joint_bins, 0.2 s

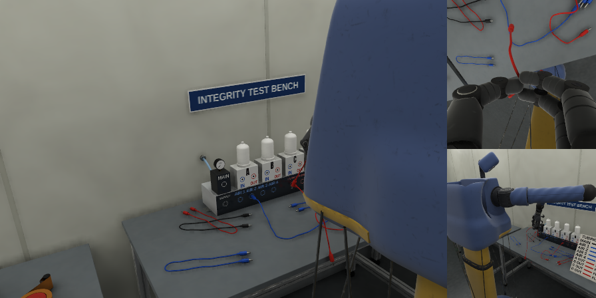R joints 97 65 -108 144 -64 -6 -70, 462 -225 323, 4 30 -95, -56 -78 -27, 0, tips 0 -8 160, 15 6 160, -15 5 161. Torso joints 934. Base. Camera -361 719 799, 79 -52 -32, -57 -82 -6

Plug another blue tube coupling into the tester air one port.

142 125 114 128 136 130 129 0 128 123 132 128 132 131 128 132 131 126 128 128 128
